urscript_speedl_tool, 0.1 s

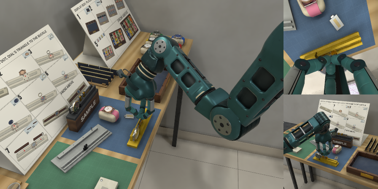R -1 598 642, 0 100 0, 96 0 29, 0, tips 0 -8 152, 7 4 153, -6 3 152. Base. Camera 665, 0 63 78, 100 0 0

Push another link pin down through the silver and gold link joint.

speedl(in_tool([0.000, -0.001, 0.030, 0.00, 0.00, 0.00]), a=5)
rq_move(255)
set_thumb([0.000, 0.000, 0.000])
set_index([0.000, 0.000, 0.000])
set_middle([0.000, 0.000, 0.000])
set_base([0.000, 0.000, 0.00])
